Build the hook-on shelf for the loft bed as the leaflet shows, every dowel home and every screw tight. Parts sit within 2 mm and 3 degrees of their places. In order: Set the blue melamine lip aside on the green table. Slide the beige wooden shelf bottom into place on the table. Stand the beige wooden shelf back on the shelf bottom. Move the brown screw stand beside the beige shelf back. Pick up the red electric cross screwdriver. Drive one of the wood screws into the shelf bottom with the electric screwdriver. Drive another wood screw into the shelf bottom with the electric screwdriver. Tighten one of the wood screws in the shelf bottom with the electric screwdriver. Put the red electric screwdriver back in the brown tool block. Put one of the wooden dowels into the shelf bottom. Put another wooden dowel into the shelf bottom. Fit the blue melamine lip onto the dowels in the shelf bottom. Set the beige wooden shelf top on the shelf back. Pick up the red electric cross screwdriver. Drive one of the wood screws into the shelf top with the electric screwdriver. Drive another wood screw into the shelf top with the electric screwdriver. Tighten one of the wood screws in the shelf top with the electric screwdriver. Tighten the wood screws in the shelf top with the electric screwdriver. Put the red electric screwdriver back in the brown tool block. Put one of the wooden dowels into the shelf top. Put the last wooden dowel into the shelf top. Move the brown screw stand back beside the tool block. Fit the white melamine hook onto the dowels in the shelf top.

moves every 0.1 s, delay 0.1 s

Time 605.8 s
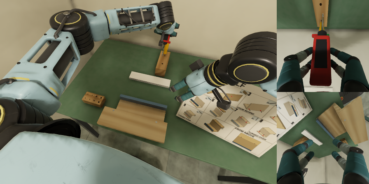C557 R537594310475591534419500442048t518468631i519532631m481532631r481468631e609560246 L537596406526566571406501533034t518522628i519471631m481472631r481523630e453554330 E527556

hold
hold
hold
hold
hold
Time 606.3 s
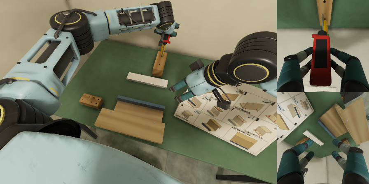C557 R537593311476591535419501442048t518468631i519532631m481532631r481468631e611560248 L537595406526566571406501533034t518522628i519471631m481472631r481523630e455555331 E527556

hold
hold
hold
hold
hold
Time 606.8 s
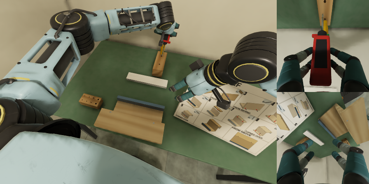C557 R537593311476591534419500442048t518468631i519532631m481532631r481468631e611560248 L537596406526566571406501534034t518522628i519471631m481472631r481523630e455555331 E527556

hold
hold
L498504498
L497510498
L496518498500499500500
